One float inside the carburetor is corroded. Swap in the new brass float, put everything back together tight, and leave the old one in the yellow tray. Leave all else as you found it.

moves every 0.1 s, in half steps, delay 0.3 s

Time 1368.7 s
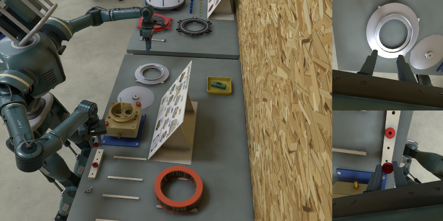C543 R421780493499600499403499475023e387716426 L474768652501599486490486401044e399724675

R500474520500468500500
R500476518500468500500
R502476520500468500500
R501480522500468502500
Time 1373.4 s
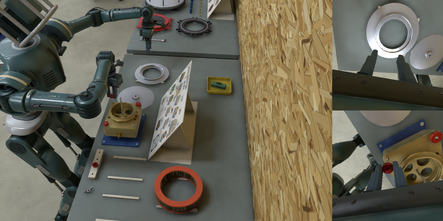C543 R432765554501600501593499462023e427709480 L474768652501599486490486401044e399725675

R500514500
R500516500
R500516500
R500516500
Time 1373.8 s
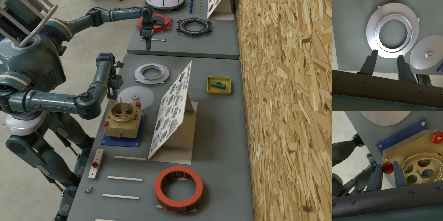C543 R432768554502600501593499463023e427710480 L474768652501599486490486401044e399725675

R500514500
R500512500
R500510500
R500506500
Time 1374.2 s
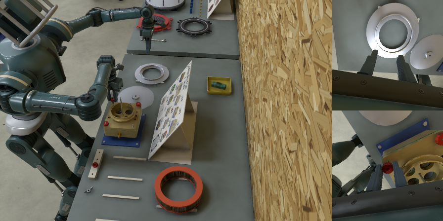C543 R432771554501600501593499463023e427712480 L474768652501599486490486401044e399725675

R500508500
R500508500
R500506500
R500506500
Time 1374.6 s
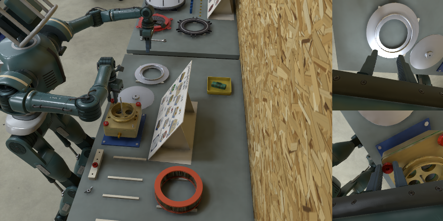C543 R432773554502600501593499463023e426713480 L474768652501599486490486401044e399725675

R500504500
R500502500
hold
hold
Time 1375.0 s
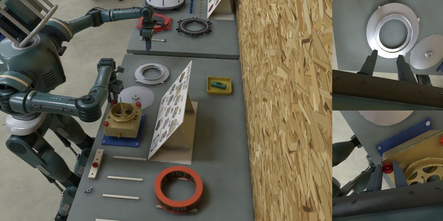C543 R432775554501600501593499463023e426714480 L474768652501599486490486401044e399725675

R500504500
R500506500500502500500
R500504498500512500500
R500504498500526500500
R500504498500546500500
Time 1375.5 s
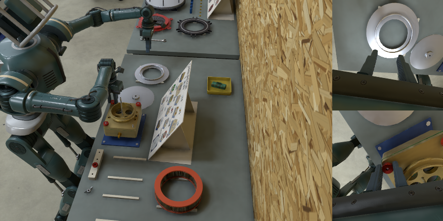C543 R432775554501600501593499463023e426714481 L474768652501599486490486401044e399725675

R500504498500568500500
R500504498500588500500
R500504498500598500500
R500504498500602500500
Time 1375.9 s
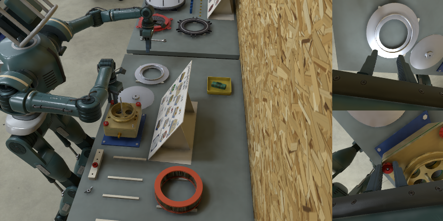C543 R432775554502600501584499445023e426715480 L474768652501599486490486401044e399725675

R500504498500604500500
R500504498500604500500
R500504498500604500500
R500504498500604500500
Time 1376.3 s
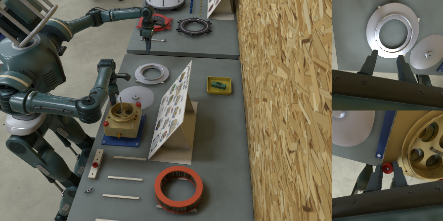C543 R432775555502600499528499404023e426716480 L474768652501599486490486401044e399725675

R500504500500604502500
R500504500500604500500
R500504500500604500500
R500502500500604500500
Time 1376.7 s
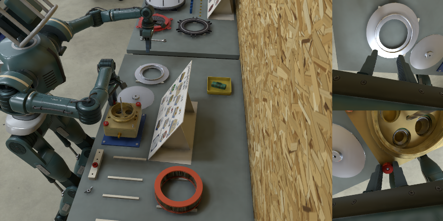C543 R432775556501600498451499413023e426717480 L474768652501599486490486401044e399725675

R500502500500604500500
R500502500500604500500
R500502500500602500500
R500502500500602500500
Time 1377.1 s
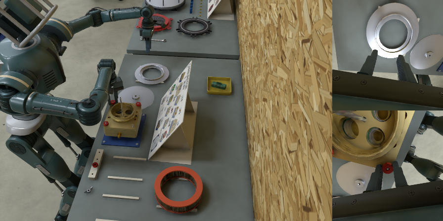C543 R432775556499600498404499473023e426718480 L474768652501599486490486401044e399725675

R500502500500604500500
R500502500500604500500
R502502500500604500500
R502502500500602500500
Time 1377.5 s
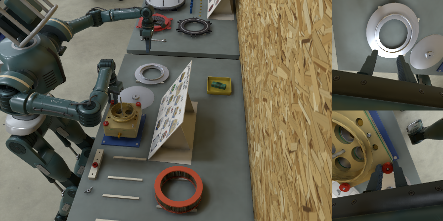C543 R433775556498600499413499549023e426720480 L474768652501599486490486401044e399725675

R502502500500602500500
R502502500500604500500
R502502500500604500500
R502502500500604500500
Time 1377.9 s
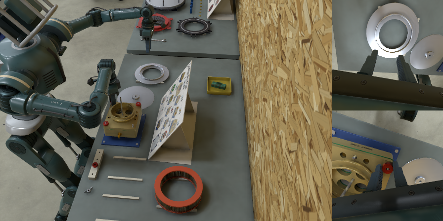C543 R433775555498600501473499596023e426722480 L474768652501599486490486401044e399725675

R502502500500602500500
R502502498500592500500
R502502498500578500500
R502502498500556500500
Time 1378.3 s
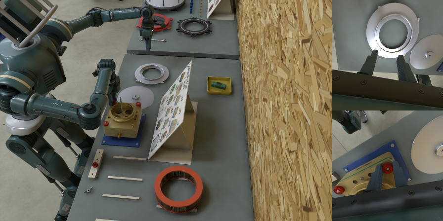C543 R433775555499600502549499587023e425724480 L474768652501599486490486401044e399725675

R502502498500534500514
R502502498500518500508
hold
hold
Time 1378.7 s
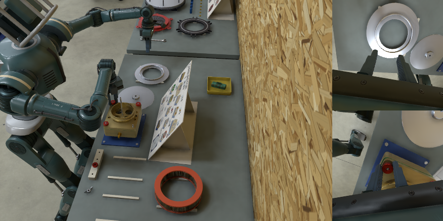C543 R433775554500600502589499546023e425727481 L474768653501599486490486401044e399725675

hold
R500500500
hold
hold
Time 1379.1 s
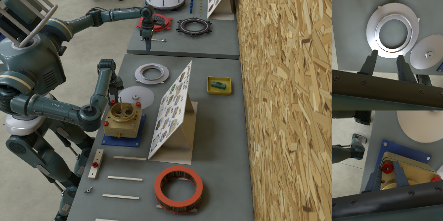C543 R433776554500600502592499539031e425727481 L474768652501599486490486401044e399725675

hold
R500500500500498500500
R500500500500488500500
R500500500500476500500
R500500500500454500500
R500500500500432500500
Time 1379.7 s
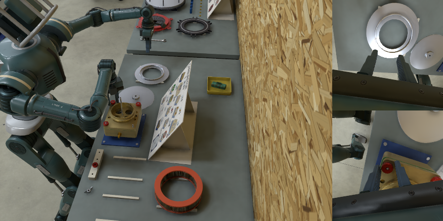C543 R433776554500600502591499540031e425727481 L474768652501599486490486401044e399725675

R500500500500414500500
R500500500500404500500
R500500500500400500500
R500500500500398500500
